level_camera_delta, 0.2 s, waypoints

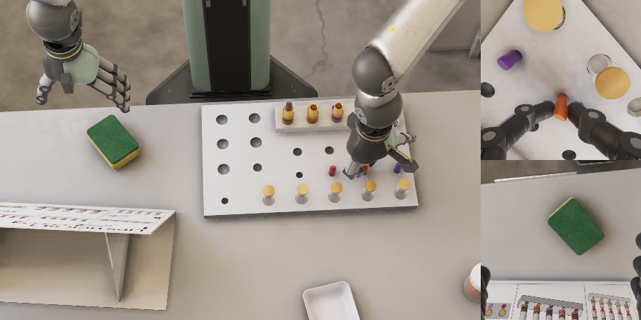R -302 1179 739, 0 100 0, 100 0 3, 126, tips 0 -75 145, 23 74 147, 0 74 147, -23 74 147. L 211 1311 663, 4 100 4, -74 5 -68, 9, tips 0 14 144, 23 -99 132, 0 -12 146, -23 -99 132. Base. Camera 2255, -2 89 46, 100 2 0

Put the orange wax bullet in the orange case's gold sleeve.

R500500500500500500500 L499481502500501500491t500496498i500506505m500507498r500506505 B500500500
